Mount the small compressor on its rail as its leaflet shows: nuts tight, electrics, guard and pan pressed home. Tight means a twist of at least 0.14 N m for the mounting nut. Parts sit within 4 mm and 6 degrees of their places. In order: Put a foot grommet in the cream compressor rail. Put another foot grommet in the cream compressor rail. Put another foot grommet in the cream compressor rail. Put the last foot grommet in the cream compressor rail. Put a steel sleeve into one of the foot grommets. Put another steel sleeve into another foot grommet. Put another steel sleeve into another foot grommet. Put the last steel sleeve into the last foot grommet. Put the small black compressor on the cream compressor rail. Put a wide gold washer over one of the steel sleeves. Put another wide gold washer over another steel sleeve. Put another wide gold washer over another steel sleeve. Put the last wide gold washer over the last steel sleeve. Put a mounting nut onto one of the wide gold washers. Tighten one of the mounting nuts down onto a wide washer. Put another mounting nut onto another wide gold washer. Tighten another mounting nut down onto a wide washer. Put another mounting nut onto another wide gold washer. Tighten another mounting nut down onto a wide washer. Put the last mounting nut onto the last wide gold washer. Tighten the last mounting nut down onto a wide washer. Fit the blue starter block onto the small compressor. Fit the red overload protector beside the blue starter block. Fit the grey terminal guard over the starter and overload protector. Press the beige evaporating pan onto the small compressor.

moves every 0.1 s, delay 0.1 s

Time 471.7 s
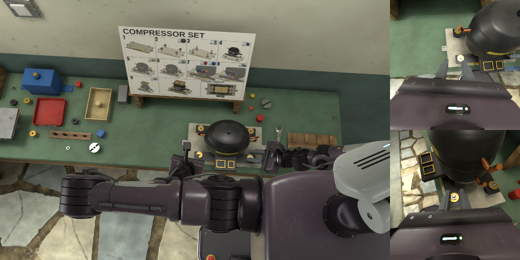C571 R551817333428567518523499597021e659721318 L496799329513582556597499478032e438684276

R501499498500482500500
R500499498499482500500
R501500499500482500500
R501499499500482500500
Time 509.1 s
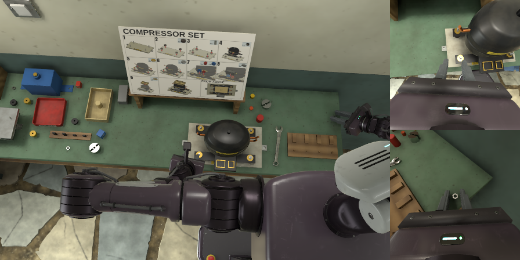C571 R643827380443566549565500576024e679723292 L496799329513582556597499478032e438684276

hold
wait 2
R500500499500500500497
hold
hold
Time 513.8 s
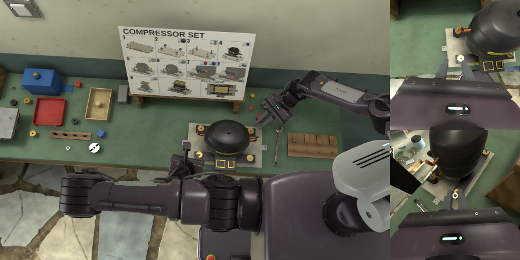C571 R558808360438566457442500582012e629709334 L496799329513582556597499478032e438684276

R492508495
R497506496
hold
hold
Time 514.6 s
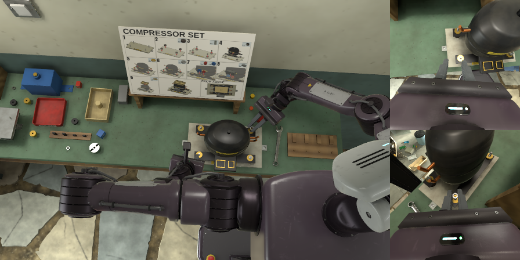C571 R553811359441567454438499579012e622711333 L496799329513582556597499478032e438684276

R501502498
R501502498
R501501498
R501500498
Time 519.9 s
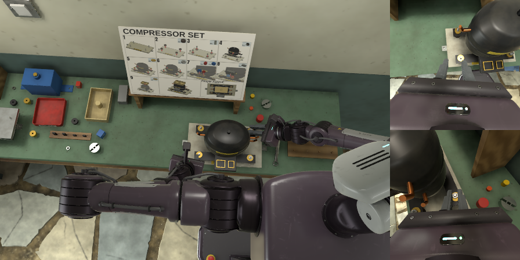C571 R553816360430566528537500593012e658728311 L496799329513582556597499478032e438684276

R502500499500500500509
hold
hold
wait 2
R501499499
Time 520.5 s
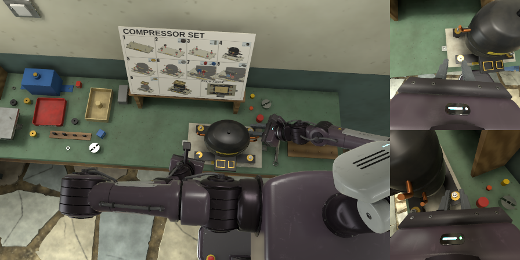C571 R554816360430566528537500593021e659728311 L496799329513582556597499478032e438684276

R500499499500499500500
R500499499500495500500
R500499499500490500500
R500499499501485500500
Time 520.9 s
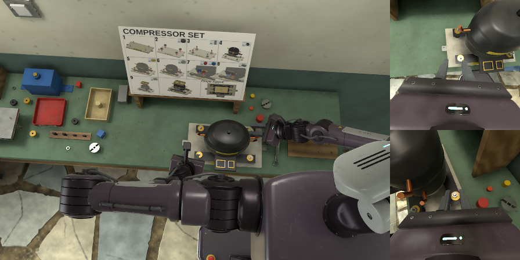C571 R554816360429566522530500596021e658727313 L496799329513582556597499478032e438684276

R501499498501483500500
R501499498500482500500
R501499498500481500500
R500499498500481500500
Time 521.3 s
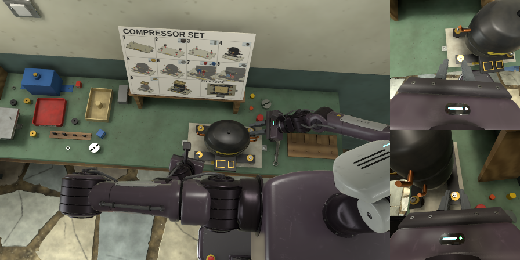C571 R554816360425566502502499600021e653723320 L496799329513582556597499478032e438684276

R500499498500482500500
R501499498500482500500
R501500497500481499500
R501499498500481499500
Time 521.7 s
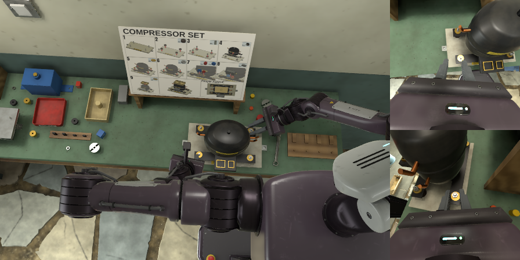C571 R554817359428567481474499596021e642718327 L496799329513582556597499478032e438684276

R501499498500482500500
R501499498500482500500
R501499497500482500500
R502499498500485500500
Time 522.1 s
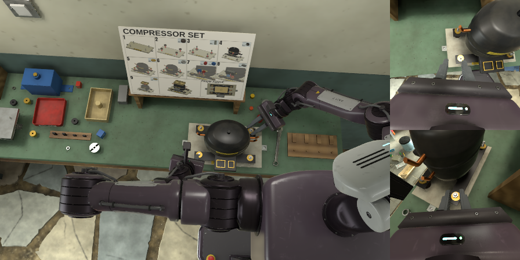C571 R554816359436566461448499585021e626715331 L496799329513582556597499478032e438684276

R502499498500488499500
R501499498501493500500
hold
R502499498500500500500
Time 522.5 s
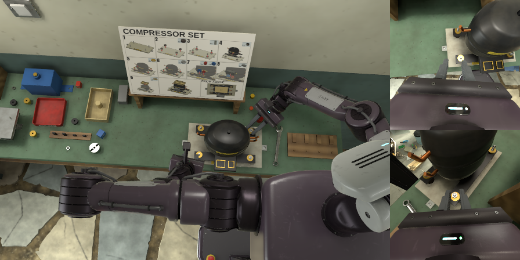C571 R554816359441567455438499579021e618715331 L496799329513582556597499478032e438684276

R501499498500500500479
hold
hold
hold
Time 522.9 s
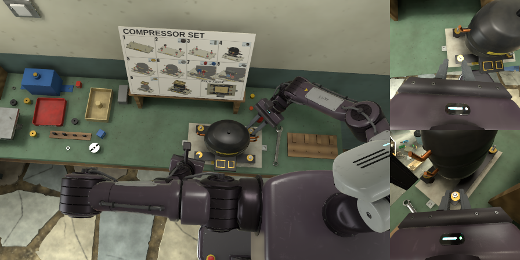C571 R554816359441567454438499579013e618715331 L496799329513582556597499478032e438684276

hold
R501499499500500500500
R501499499500501500500
R501499499500505500500
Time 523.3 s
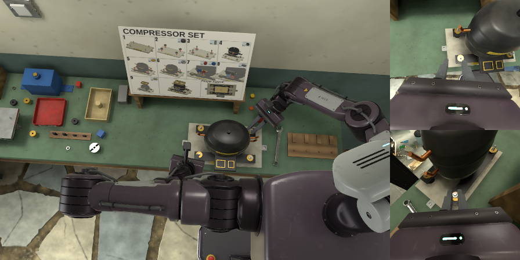C571 R554816359441567455439499579012e618715331 L496799329513582556597499478032e438684276

R501499499500510500500
R501499499500515500500
R501499499500517500500
R501499499500518500500
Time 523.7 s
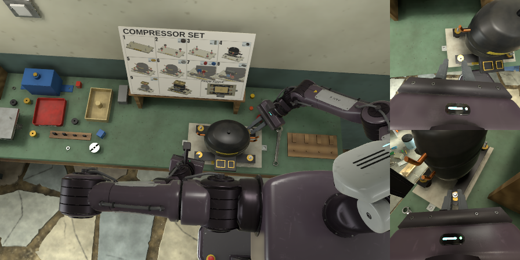C571 R554816359433567468456499590012e632716330 L496799329513582556597499478032e438684276

R501499499500518500500
R501499499500518501500
R501499500499518501500
R501499500499518500500
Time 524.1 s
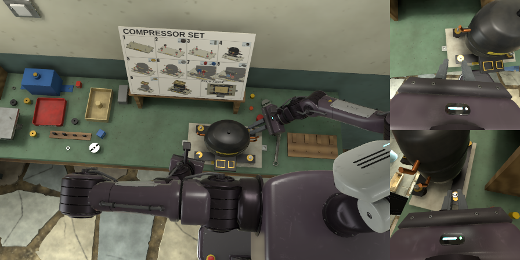C571 R554816359426567488484499599012e646720325 L496799329513582556597499478032e438684276

R501498500500518500500
R501498500500518501500
R501498500500518501500
R501498500500518501500
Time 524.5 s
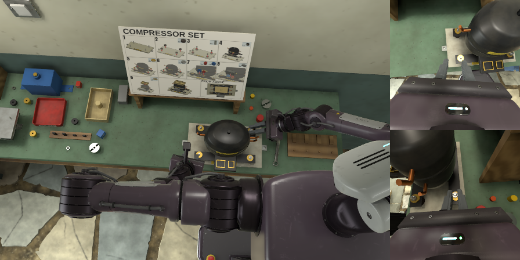C571 R554816360426567510513499599012e655725317 L496799329513582556597499478032e438684276

R501498500500517501500
R501498500500515501500
R501498500500512501500
R501498500500506501500
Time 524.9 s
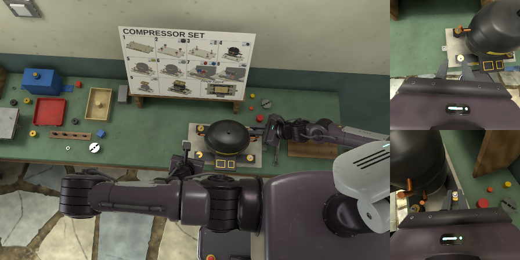C571 R554816360430567527536499593012e658729311 L496799329513582556597499478032e438684276

R501498500500502501500
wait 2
R501498500500500500514
R501498500500500500509
hold
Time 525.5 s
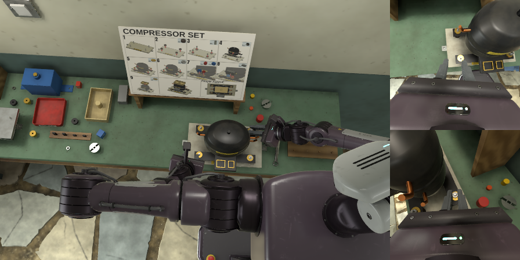C571 R554816360431567528538500593012e658729311 L496799329513582556597499478032e438684276

hold
hold
hold
R501501497500497500500
